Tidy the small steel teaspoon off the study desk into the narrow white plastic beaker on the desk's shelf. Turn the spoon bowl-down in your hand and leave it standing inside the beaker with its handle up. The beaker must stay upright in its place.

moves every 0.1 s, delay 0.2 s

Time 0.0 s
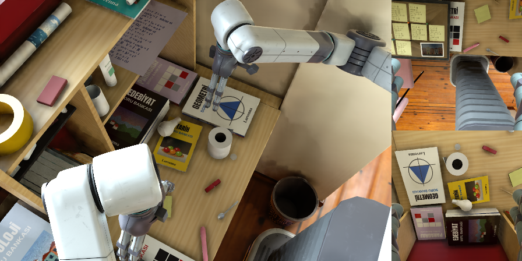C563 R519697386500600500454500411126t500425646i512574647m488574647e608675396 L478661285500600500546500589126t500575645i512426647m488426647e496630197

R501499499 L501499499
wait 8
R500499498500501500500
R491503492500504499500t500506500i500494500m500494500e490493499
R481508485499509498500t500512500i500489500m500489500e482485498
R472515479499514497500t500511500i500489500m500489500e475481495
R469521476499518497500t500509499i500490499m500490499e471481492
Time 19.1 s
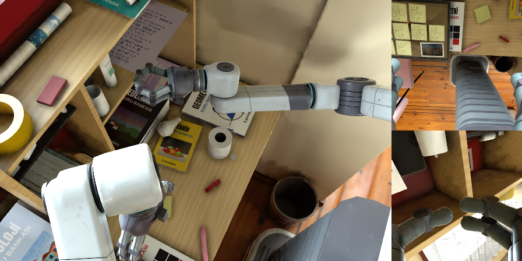C563 R461678374402490485516488402007t500487630i512511631m488512631e612700379 L478661285500600500546500589126t500575645i512426647m488426647e496630197

hold
hold
hold
hold
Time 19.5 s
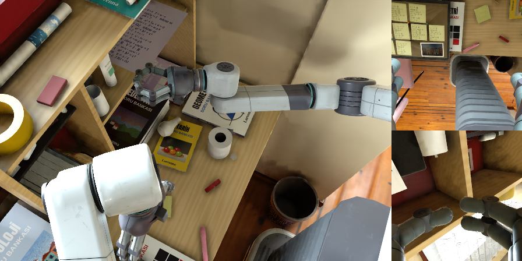C563 R461678374402490485516488402007t500487630i512511631m488512631e612700379 L478661285500600500546500589126t500575645i512426647m488426647e496630197

hold
hold
hold
hold
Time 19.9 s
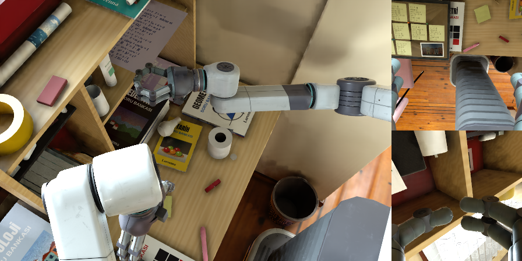C563 R461678374402490485516488402007t500487630i512511631m488512631e612700379 L478661285500600500546500589126t500575645i512426647m488426647e496630197

done
